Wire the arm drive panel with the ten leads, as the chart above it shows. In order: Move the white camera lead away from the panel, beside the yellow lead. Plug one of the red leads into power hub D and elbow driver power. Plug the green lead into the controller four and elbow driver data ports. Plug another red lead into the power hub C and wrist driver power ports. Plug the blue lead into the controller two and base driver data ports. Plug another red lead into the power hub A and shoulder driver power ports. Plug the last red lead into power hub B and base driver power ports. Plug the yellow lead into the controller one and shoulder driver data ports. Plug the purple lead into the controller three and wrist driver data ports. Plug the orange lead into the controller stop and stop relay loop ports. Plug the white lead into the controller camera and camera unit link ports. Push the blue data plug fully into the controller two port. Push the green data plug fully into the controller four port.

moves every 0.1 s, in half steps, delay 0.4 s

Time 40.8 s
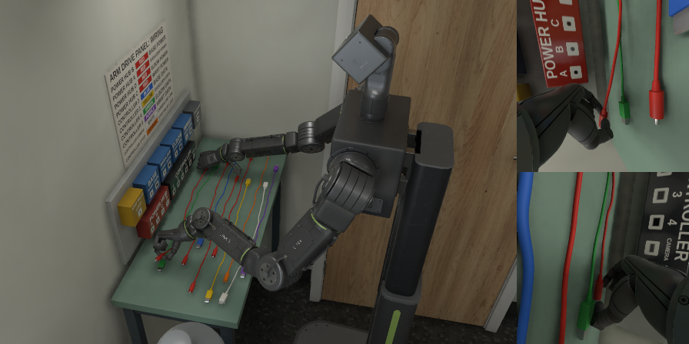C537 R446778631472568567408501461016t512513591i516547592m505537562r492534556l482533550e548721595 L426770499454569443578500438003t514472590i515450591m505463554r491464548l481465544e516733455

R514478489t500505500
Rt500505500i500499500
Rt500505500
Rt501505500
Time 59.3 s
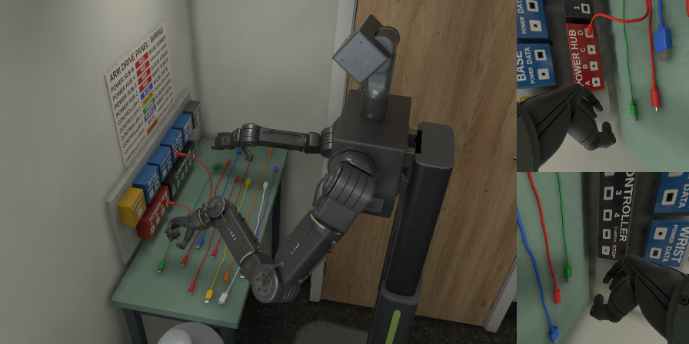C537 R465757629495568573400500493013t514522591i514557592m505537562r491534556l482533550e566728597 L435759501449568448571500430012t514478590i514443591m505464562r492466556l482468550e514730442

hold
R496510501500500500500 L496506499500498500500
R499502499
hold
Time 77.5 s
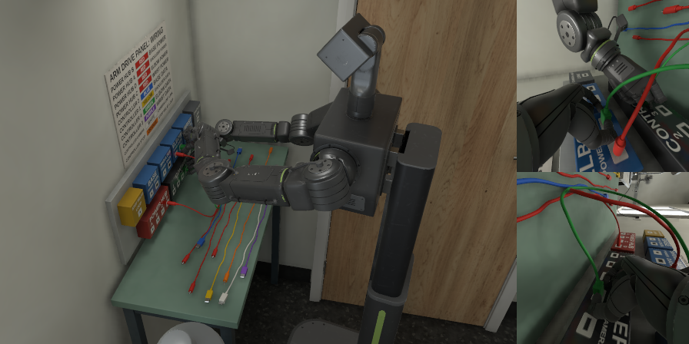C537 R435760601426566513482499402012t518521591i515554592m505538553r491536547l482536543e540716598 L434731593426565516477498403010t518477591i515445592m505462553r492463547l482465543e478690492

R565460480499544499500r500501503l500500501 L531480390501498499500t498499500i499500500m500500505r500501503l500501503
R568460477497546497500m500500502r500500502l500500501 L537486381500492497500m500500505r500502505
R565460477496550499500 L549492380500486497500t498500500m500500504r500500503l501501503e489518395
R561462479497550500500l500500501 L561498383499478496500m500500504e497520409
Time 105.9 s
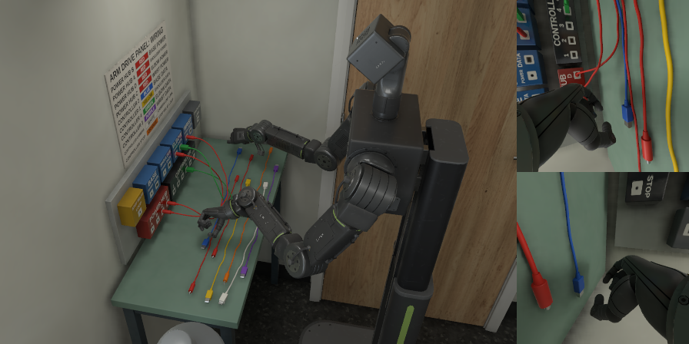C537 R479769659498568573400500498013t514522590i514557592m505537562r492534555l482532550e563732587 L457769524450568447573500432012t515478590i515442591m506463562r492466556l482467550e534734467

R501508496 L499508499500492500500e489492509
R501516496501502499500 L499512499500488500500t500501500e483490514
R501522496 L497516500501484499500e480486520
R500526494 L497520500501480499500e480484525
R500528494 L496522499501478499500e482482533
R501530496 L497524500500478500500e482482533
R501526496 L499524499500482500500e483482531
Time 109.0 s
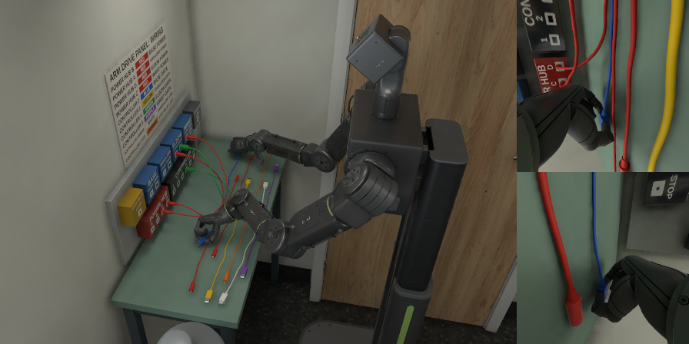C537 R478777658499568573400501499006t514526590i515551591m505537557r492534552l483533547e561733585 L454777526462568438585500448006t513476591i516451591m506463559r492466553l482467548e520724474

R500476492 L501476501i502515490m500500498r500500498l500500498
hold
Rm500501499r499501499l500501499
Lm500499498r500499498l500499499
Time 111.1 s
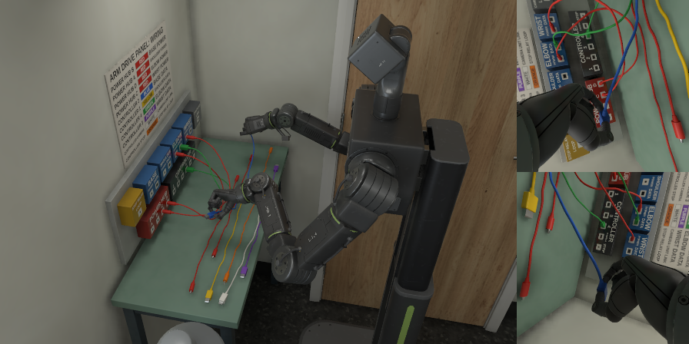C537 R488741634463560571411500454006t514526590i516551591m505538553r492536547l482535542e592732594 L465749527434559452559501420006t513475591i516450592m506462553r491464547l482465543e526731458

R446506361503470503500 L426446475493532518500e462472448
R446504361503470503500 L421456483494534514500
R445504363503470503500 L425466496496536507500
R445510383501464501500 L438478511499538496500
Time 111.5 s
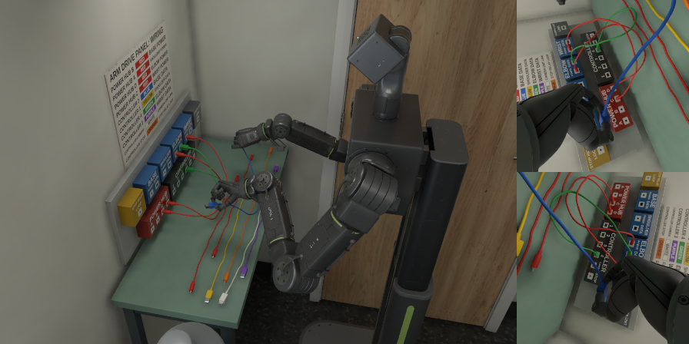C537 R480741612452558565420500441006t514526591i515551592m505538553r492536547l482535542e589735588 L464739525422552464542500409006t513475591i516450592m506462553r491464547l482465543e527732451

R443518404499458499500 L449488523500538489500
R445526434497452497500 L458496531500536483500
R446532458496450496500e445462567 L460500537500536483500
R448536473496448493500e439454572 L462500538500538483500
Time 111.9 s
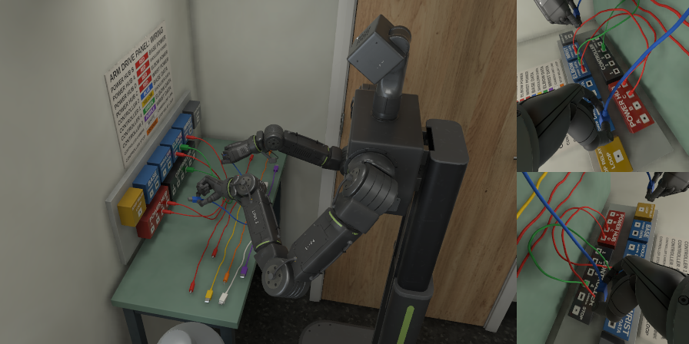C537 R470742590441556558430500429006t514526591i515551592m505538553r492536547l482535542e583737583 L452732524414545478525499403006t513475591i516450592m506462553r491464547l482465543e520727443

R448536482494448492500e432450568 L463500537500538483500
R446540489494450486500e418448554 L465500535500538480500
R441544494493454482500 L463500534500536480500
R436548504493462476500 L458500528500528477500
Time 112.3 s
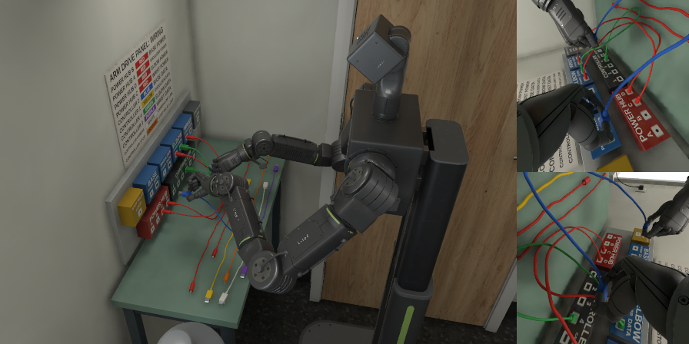C537 R461747579430558542450501414006t514526591i515551592m505538553r492536547l482535542e575735588 L445731529415552494505497400006t513475591i516450592m506462553r491464547l482465543e512719441

R434548507494470472500i504483489 L455498523499520473500
R434540510496480476500 L456496516497510475500
R436528510497488483500 L462494510497506477500
R449516509 L473494504497502483500
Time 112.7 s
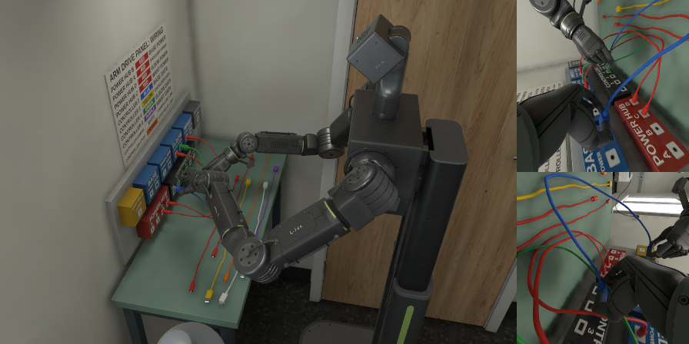C537 R452754576426564521474502403006t514526591i515551592m505538553r492536547l482535542e564727596 L439732536420560511485497401006t513475591i516450592m506462553r491464547l482465543e503710442

R466508503 L484494501
R483502500 L494496500499500493500
R494500500t502516492i503485491
Rt501511495i502489495r500500499
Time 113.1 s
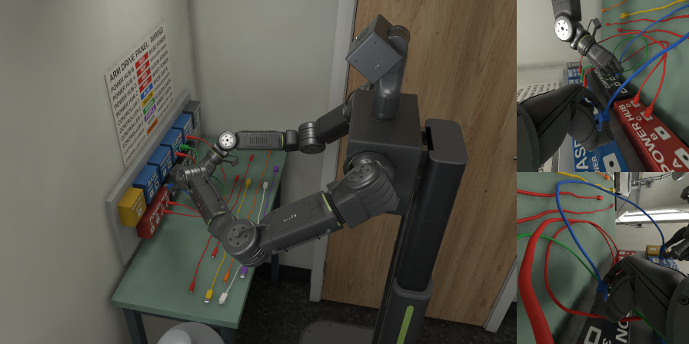C537 R441761577433573511486501401006t514526591i515551592m505538553r492536547l482535542e547721594 L432732539430570514478498402006t513475591i516450592m506462553r491464547l482465543e497701447

Rt501509496i502491496
hold
R501498499
hold
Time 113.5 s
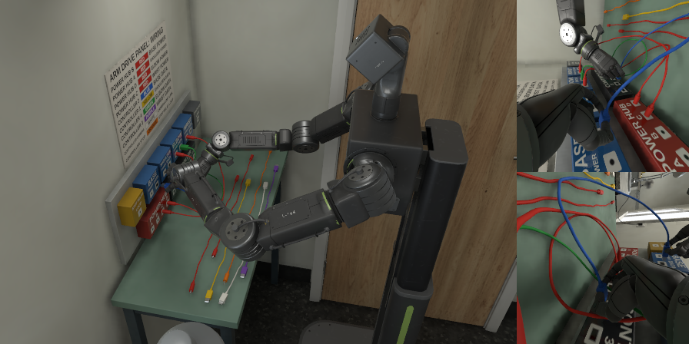C537 R437762578434574510486501401006t514526591i515551592m505538553r492536547l482535542e541718591 L430732539432572514478498403006t513475591i516450592m506462553r491464547l482465543e495698450

R501498499499504499500 L501498499503498497500
R499498499497508497500 L499496499504496496500
R499500499496508499500 L497496497506496494500
R497500500496508499500 L497496497504496496500
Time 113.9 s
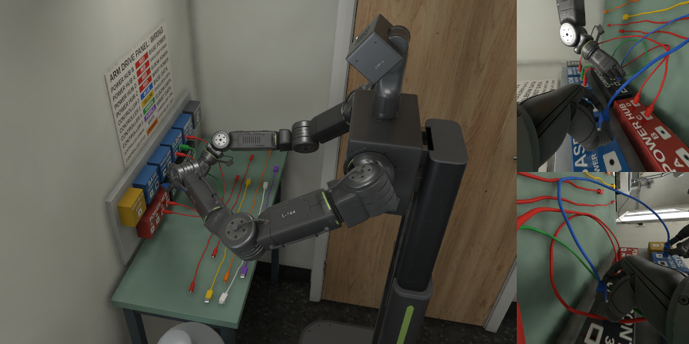C537 R437762578434574511486501401006t514526591i516550592m505538553r492536546l482535542e541718591 L430732539433573514478498403006t513475591i516450592m506462553r491464547l482465543e495698450

R496500501 L496498499
R493498501 L492498500501498499500
R490498501500502500500 L489498500
R487498501 L489498500
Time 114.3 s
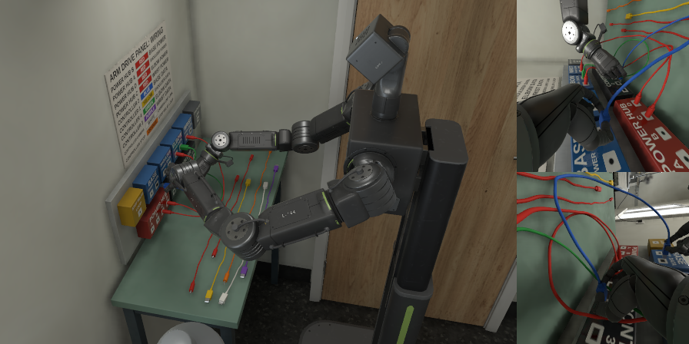C537 R437762578435575511483500402006t514526591i516550592m505538553r492536546l482535542e541718591 L430732539434574514479501402006t513475591i516450592m506462553r491464547l482465543e495698450

R489498500 L490498501
R492498500 L492498500t504483492i502516489
R494498500t501510496i501490495 L494498500
Rt501512495i501489494
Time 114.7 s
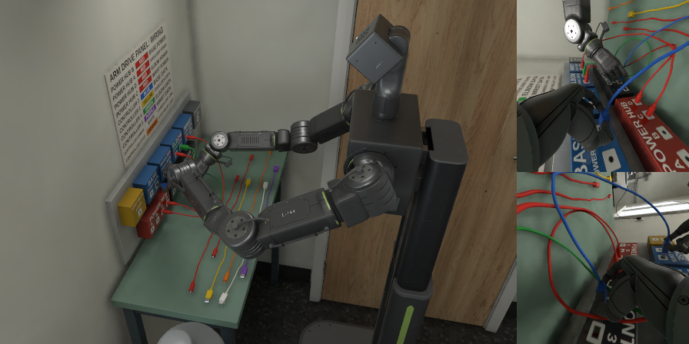C537 R435762578435575512481499402006t514526591i516550592m505538553r492536546l482535542e540717590 L428732539435574514480502402006t513475591i516450592m506462553r491464547l482465543e495698451

Rt501514494i501487493
Rt501515492i502486491
R499498499t501517491i501484490
Rt501519490i500483489
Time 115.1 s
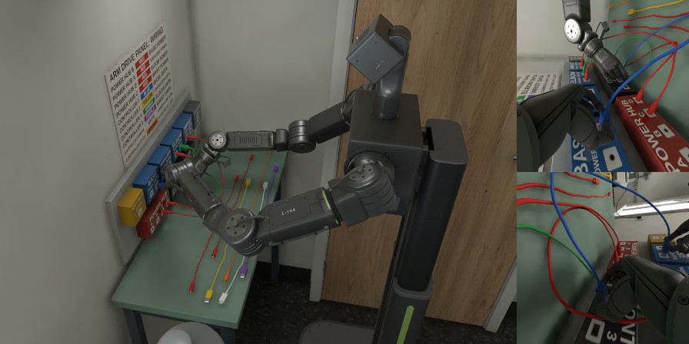C537 R434762579435575512481499402006t515526591i516550592m505538553r492536546l482535542e538716589 L427732540435574514480502402006t514475591i516450592m506462553r491464547l482465543e495697453

hold
hold
hold
hold
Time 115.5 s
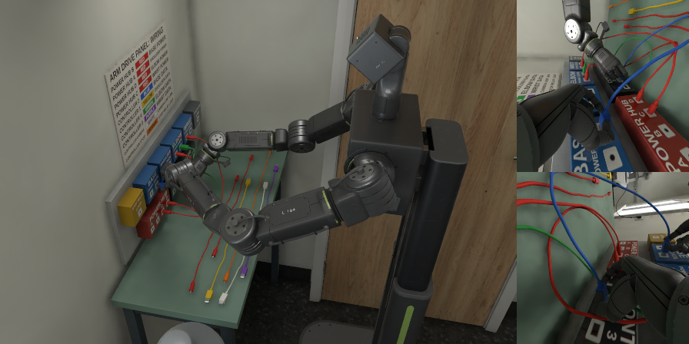C537 R434762579435575512481499402006t515526591i516550592m505538553r492536546l482535542e537716589 L427732540434574514480501402006t514475591i516450592m506462553r491464547l482465543e495697453

hold
R499498499501500507500t503523486i504479485r500500501 L499500496501500507500t503479487i504519485
R499498499503500514500t503524485i504478484 L497500497503500511500t503477486i504520484
R499498499504500521500 L497500497504500518500
R496496499504500521500i505478483 L494500497506500520500
R492496500503500517500 L490500499504502516500
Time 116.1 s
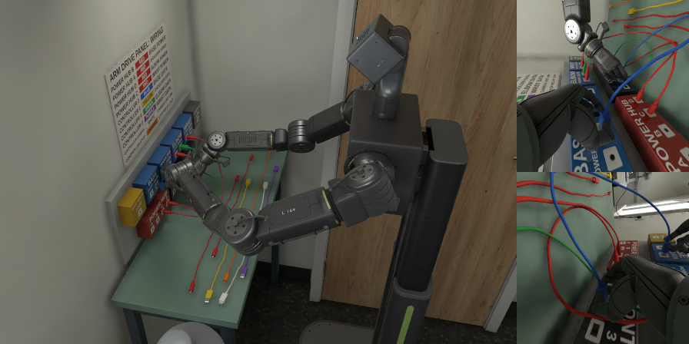C537 R434762579435575512481499402006t514526591i516550592m505538553r492536546l482535542e537716589 L427732540434574514480501402006t514475591i516450592m506462553r491464547l482465543e495697453

R487496501 L484498499501502510500
R484498504501498504500 L483500500
R482498504 L482500499500502503500
R479498504 L479500499
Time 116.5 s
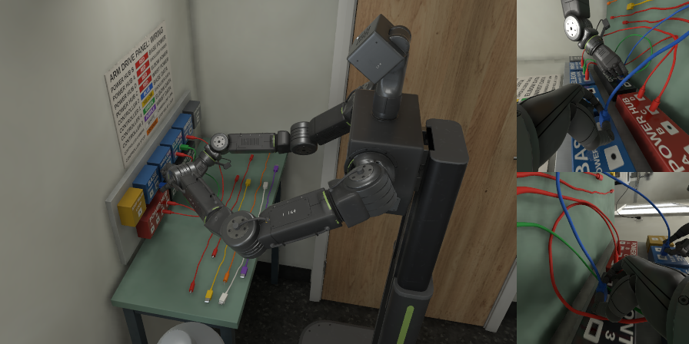C537 R433762579429569513481499402006t515526591i516550592m505538553r492536547l482535542e539718588 L426732540429569516480502402006t514475591i516450592m506462553r491464547l482465543e496699451

R477500506 L477500500
R477500506 L475502500
R479500504 L475502500
hold
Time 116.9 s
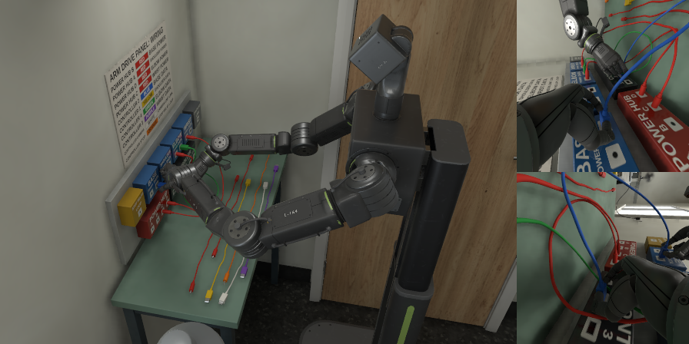C537 R432762579426566513482499402006t516526591i515550592m505538553r492536547l482535542e538717587 L425731540427566517479501402006t515475591i516450592m506462553r491464547l482465543e496699453

hold
R486502503 L486502497
R487502501 L489502497
R489502500
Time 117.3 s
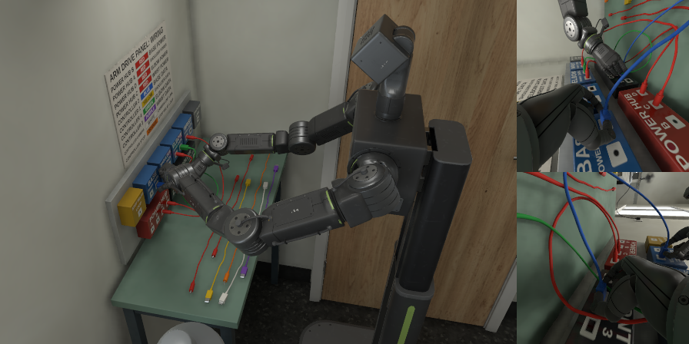C537 R431762579426566513482499402006t517526591i515550592m505538553r492536547l482535542e536716586 L424731540426565517478501402006t516475591i516450591m506462553r491464547l482465543e495698454

Lt499478487
R487502501500500500500
hold
L489502497
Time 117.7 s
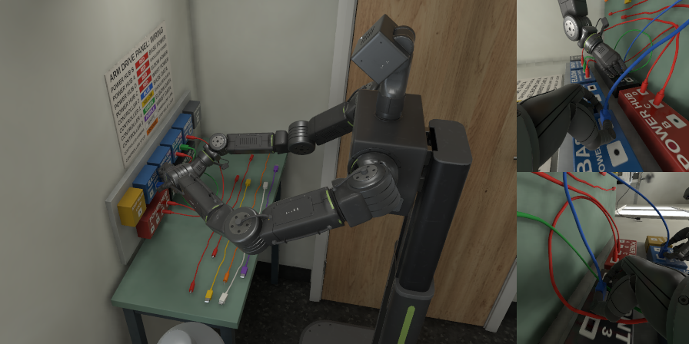C537 R431762579426566513482499402006t517526591i515550592m505538553r492536547l482535542e536716586 L423731540426565517478501402006t517475591i516450591m506462553r491464547l482465543e495698454

hold
R489502500
R494502500 L493502496
R499502499t501524485i505478485 L496502496t499483491i503517489
R501502499t500519490i504483490m500499502r500499501l501499502 L499502496t499494497i501507497
Rt498508496i501495496m500498506r500497503l501499503 Lt500501500i500499500
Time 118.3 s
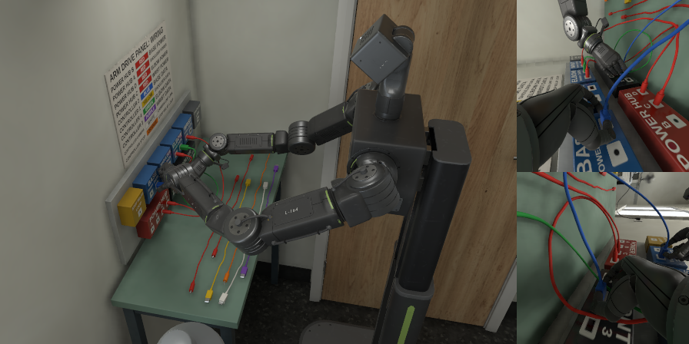C537 R431762579426566513482499402006t517525591i515550592m505538553r492536547l482535542e536716586 L423731540426565517478501402006t517475591i516450591m506462553r491464547l482465543e495698454

R501500499t498500499i500503499m500500507r500498507l501498506 L500502494t500502500
Rt497498500i499505500m500501506l500499504 L501498496t500503500i500498500
R501494496m500500504 L503494497t500503500i500498500
R504488496i499503500r500500502l500500501 L506488497t500501500
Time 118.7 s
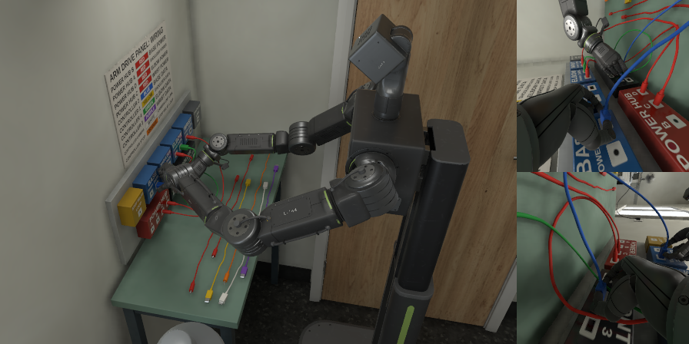C537 R431762579426566513482499402006t517525591i515550592m505537554r492536548l482535543e537717587 L423731540426565517478501402006t516475591i516450591m506462553r491464547l482465543e495698453

R513480496i500501500l500500501 L511482494
R521474496r500500501l500500501 L517480494
R537462491501502499500t499500499i500499500l500500501 L530474493
R554452489501504499500t500501499 L538470490497496500500i500499500m500500501r500500501l500500501
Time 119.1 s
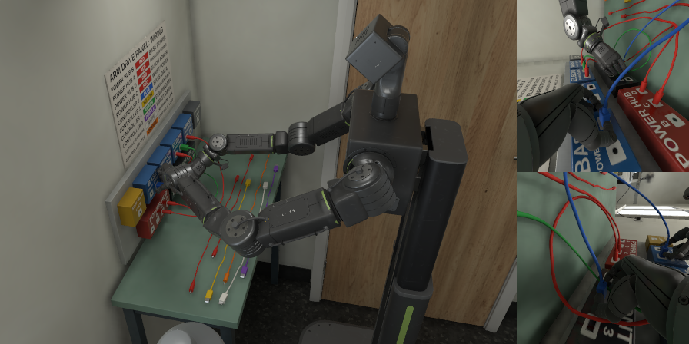C537 R431762579426566513482499402010t514524591i514555592m506537561r492534554l482533548e538717587 L423732540426566517479501402011t516478591i516447591m506462553r491464547l482465543e495698453

R576444483500510497500 L547470482497488500500t499499500i499499500m500501504r500500503l500501503
R593442480499516496500t501500500 L551472477499480499500m500500505r500501503
R600446481499526496500 L551480472499472499500t498499500i499499500m500500505r500502505l501502504e513518470
R595450487499534496500l500499501 L548488472500468497500m500500505r500501504l500500503
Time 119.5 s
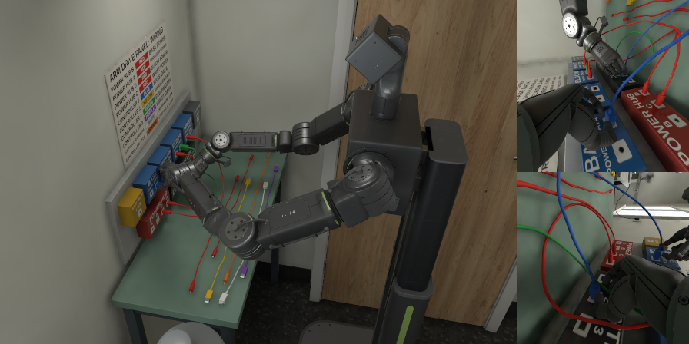C537 R434758579426566514482500402010t514523591i514555591m506536562r492534555l482533549e541719590 L425728539426565517479501402011t516478591i516446591m506462553r491464547l482465543e495698450

R576460497500542497500 L545492469500464497500r500500503
R557470506499546499500i500501500 L542494469501464499500m499501503r500500502l500500501
R544478513500550500500 L541494467501462499500r500500502l500500501
R537482517500552500500 L542496466501462499500
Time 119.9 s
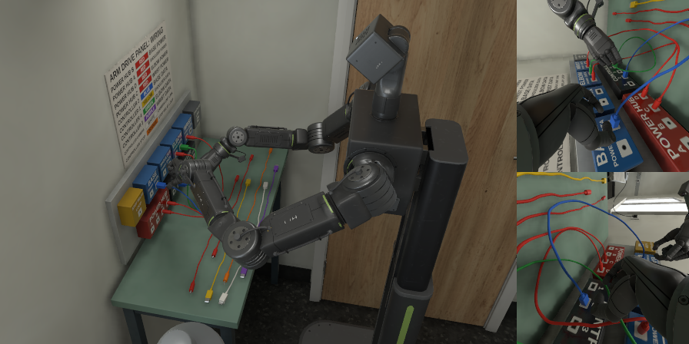C537 R448749576429568521472501404009t514523590i515555591m506536562r492534555l482533549e555723597 L433725536426566508489500401010t515477591i514445592m506463558r491466552l482467547e497700445

R535482518501552501500 L544496467500462497500m500500501r500500501l501500501
R535482518501552501500 L547496467499464499500
R534484523501552501500 L545496469499464499500
R535484532500552500500 L547500467499464499500l500501501
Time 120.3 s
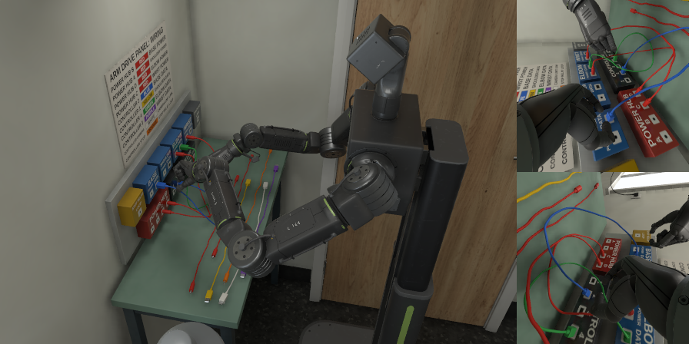C537 R458744578439569539447501415010t515523590i515556591m506536562r492534555l482532550e567729595 L440724530426567492511501401010t514477591i514445592m505464562r491466555l481466549e501706442

R543492559500550500500e523522460 L552520473500468500500
R550500589500546500500e534514483 L559544477500474500500
R555506612501540499500e544506504 L564564484500480500500
R558510626503536500500 L564576487499484499500
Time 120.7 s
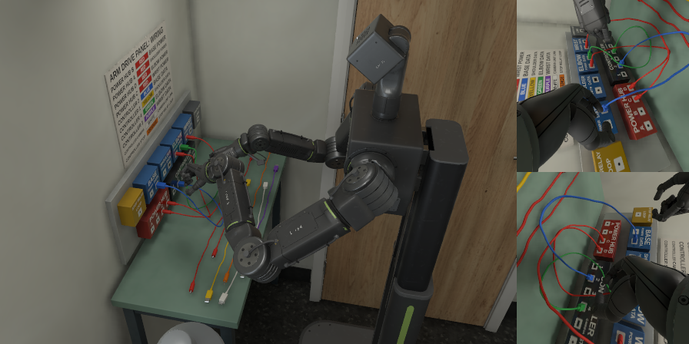C537 R463742581449568553428500430010t515523590i515556591m506536562r492534555l482532550e570733589 L446724525429568480528500404010t514477591i514445592m505464562r491466555l482467549e503709442

R560512630503534500500 L564580490499488499500
R558514631501534499500 L562582491499488499500
R558514631501534499500 L555584490500486500500
R560514633501534499500 L545586489500480500500
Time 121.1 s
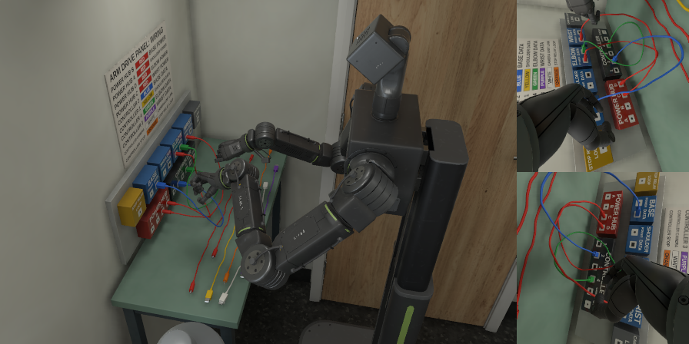C537 R472742598464568564413500451010t515523590i515556591m506536562r492534555l482532550e577735587 L456732521434568470542501409010t514477591i514444592m505464562r491466555l482467550e509717442

R560514633500534500500 L528584486500474500500
R558516631501534501500 L513578484500470500500e552544530
R553534620501534499500 L503576483500466500500e558546538
R543554607503532500500 L497572483500466500500e561544544
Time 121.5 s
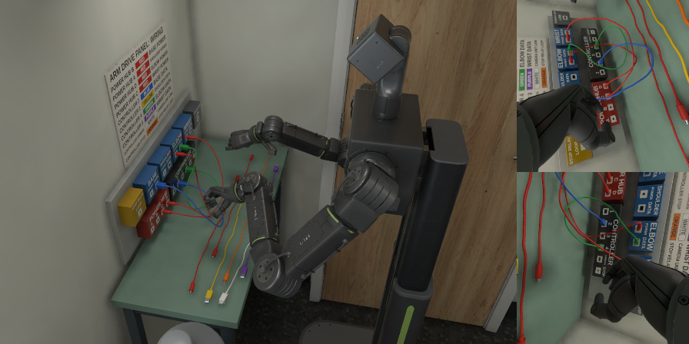C537 R481745619477568569405500468010t515523590i515556591m506536562r492534555l482532550e584734591 L465745519436568464549500413010t514477591i514444592m505464562r491466555l482467550e517724441

R528578579501528499500 L496568482499466501500e550532544
R514594554501522499500 L494562483499468501500e537522540
R504594533500516500500 L496552484500474500500e527516535
R500582520500512500500 L496542487500478500500e524514530
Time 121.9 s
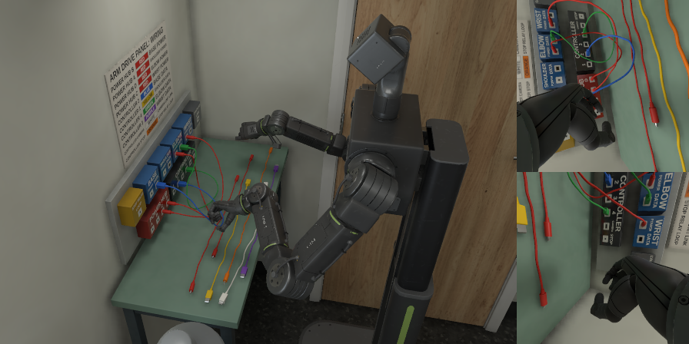C537 R489748636488568572401500483010t515523590i515556591m506536562r492534555l482532550e587732594 L466756517443569455561500421010t514477591i514444592m505464562r491466555l482467550e523729445

R500560511501508501500 L499530490500484500500e523512525
R500540506 L499520493e520510520
R501522501500504500500
hold
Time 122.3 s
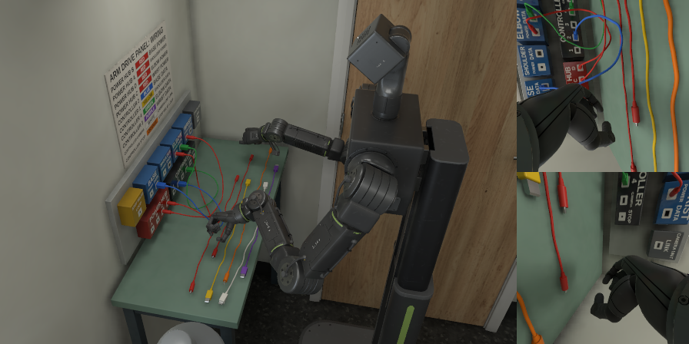C537 R492762646496568573400500495010t515523590i515556591m506536562r492534555l482532550e586734591 L465766515451568446574500432010t514477591i514444592m505464562r491466555l482467550e530733451

hold
hold
hold
R501510499 L503510497
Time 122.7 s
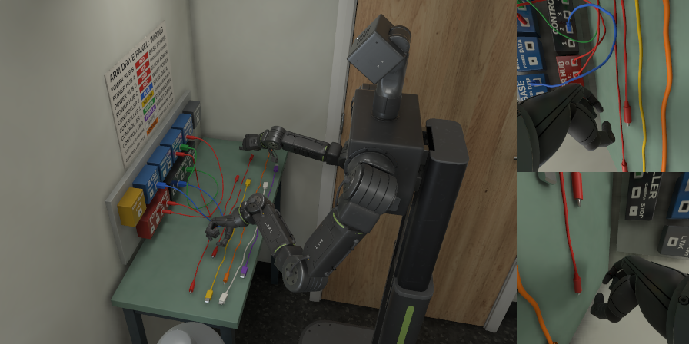C537 R491769647499568573400500498010t515523590i515556591m506536562r492534555l482532550e584735588 L465769514454568443577500437010t514477591i514444592m505464562r491466555l482467550e533735454

R501524499 L503524497
R501540499 L504540496
R501548499 L501546496
R501550499 L501546496
R501544499 L501540496
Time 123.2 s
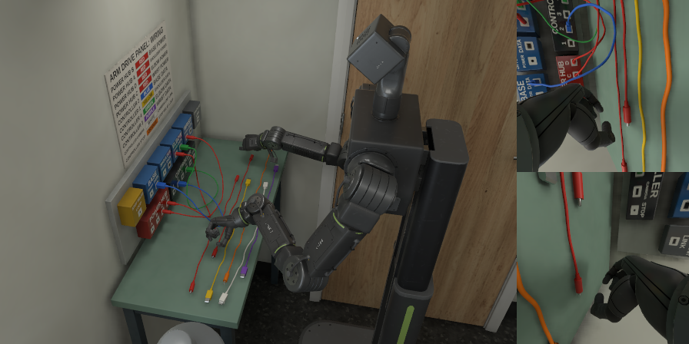C537 R491769647499568573400500498010t515523590i515556591m506536562r492534555l482532550e583735588 L465770514454568443577500437010t514477591i514444592m505464562r491466555l482467550e533735454

R501532499 L503532497
R501522499 L503522497
hold
R501506496t500503500i500497500 Lt500497500i500503500
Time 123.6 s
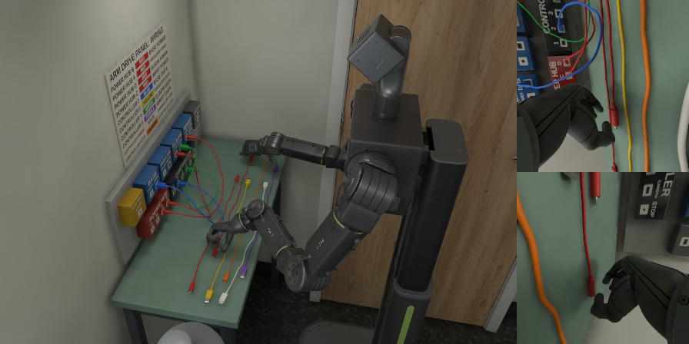C537 R491777648499568573400500498010t515523590i515556591m506536562r492534555l482532550e581736586 L465777513454568443577500437010t514477591i514444592m505464562r491466555l482467550e534736455

Rt501505500i501495500 L503502500t501495500i501505500
R501504493 L503502503
Ri501495500 Li501505500
Ri500495500 Li501505500
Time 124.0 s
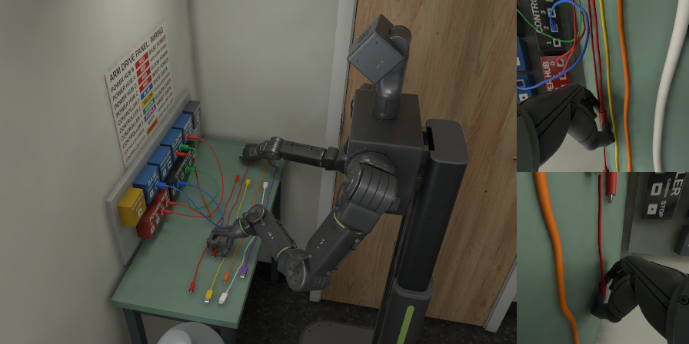C537 R491780648499568573400500498010t514524590i514556591m506536562r492534555l482532550e581736585 L465780513454568443577500437010t514477590i514444592m505464562r491466555l482467550e535736456

Lt500502499i500502499
Rt500498500i500498499 Lt501499498i501504497m500500498r500500499l500500499
R504500499t501501498i501496497m500500499r500500499l500501499 L501498499t501495497i501507496m500500497r500500497l501500498
R504492496t501505497i502493496m500500497r500500497l501500498 L501488499t501493497
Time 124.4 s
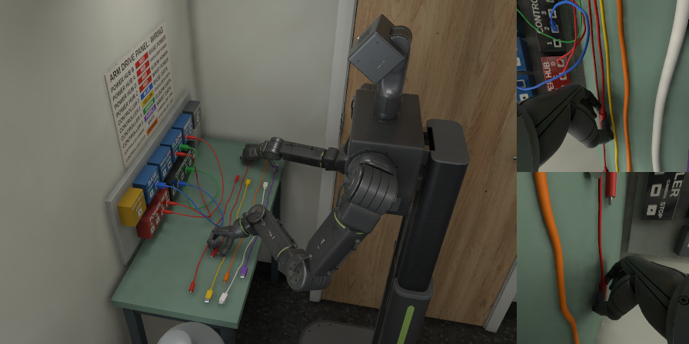C537 R491780647499568573400500498004t514528590i515552592m506536562r492534555l482532550e580736585 L465780514454568444577500437004t514473591i515448592m505464562r491466555l482467550e535736456

R504478496t501506497i501493497l501500498 L501476501t501492497i501506498m500500497l501499498
R501464493t501506498m500500497l501500498 L501464504t501494498i501504499m500500497r500500498l501500498
R500454492t500503499i500497500m500500497r500500498l501500498 L504454507t501497499i500502500r500500498
R499450487t500502499i500498500r500500498l500500498 L504452507m500500497r500500498l500500498
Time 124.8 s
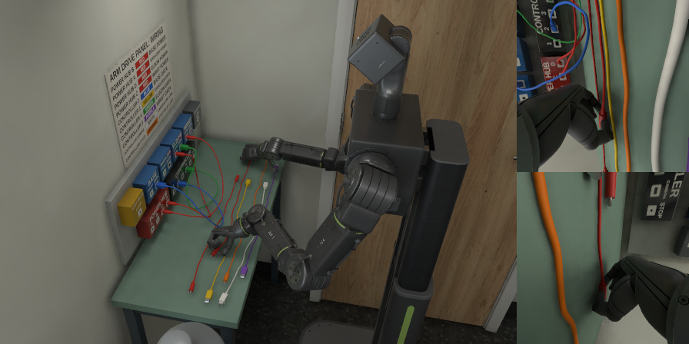C537 R491780647499568573400500498003t514527589i515551590m506536561r492534555l482533550e581737585 L466781514454568444577500437003t514473590i515451590m505464560r491466554l482467549e535736456

R499454487m500500497r500500498l500500498 L503456508r500500498
R500464489t501504499i501497499r500501498 L504464507t500496498i500503499m500499498
R500476492m500501498l500501499
L503488500
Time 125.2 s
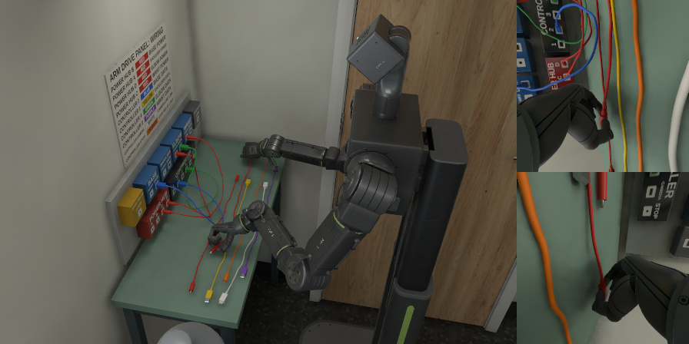C537 R491777646499568573400500498003t515528590i515549591m506536558r492534552l483533547e582736585 L466776515454568444577500437003t514473590i516451591m505464557r492466552l483467547e535736456

L501494499
hold
hold
hold
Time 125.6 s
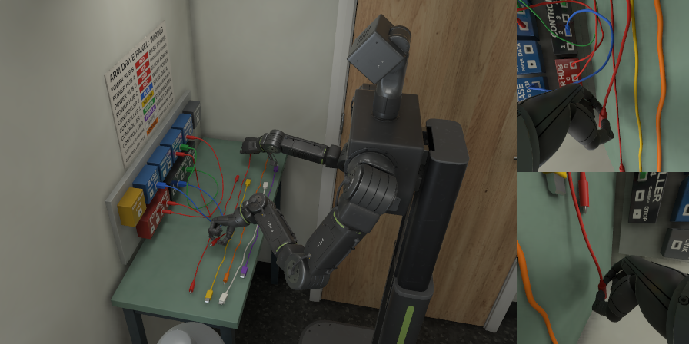C537 R491771645499568573400500498003t515528590i516549591m506537555r492534550l482533545e583736586 L466770516454568444577500437003t514473590i515451591m505463555r492466550l482467545e534736457

R500484494504494501500 L500490497500502503500
R496470490507488501500e508498506 L497478497500506503500
R491450483510480501500e517492517 L494460497497512503500
R487432476511474503500e523486528 L493446499497516503500
R483410469516466504500 L487428499496522504500
